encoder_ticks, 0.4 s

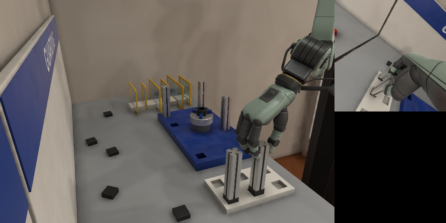R joints -44 15 94 -22 -79 37, 541 363 158, 0 0 -100, 99 10 0, 24, tips 20 35 148, 28 77 150, 5 78 150, -16 71 145. Torso joints 835. Base. Camera 900 873 532, -20 -89 -41, -97 23 -4
1544,2214,3117,1793,1151,2467,24,20,35,148,28,77,150,5,78,150,-16,71,145,835,0,0,2048

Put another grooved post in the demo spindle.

1546,2224,3148,1796,1113,2451,9,22,57,141,27,62,146,5,69,147,-16,71,145,835,0,0,2048
